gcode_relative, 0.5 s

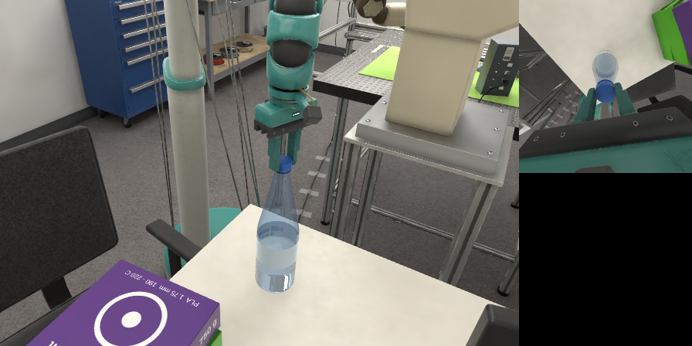R 12 -784 338, 0 0 -100, -91 -41 0, 33. Camera -199 -1419 746, 21 81 -55, 97 -23 3

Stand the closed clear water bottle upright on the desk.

G91 G1 X-8.5 Y11.5 Z0.4 A-0.8 B0.1 C-0.3 S23.5
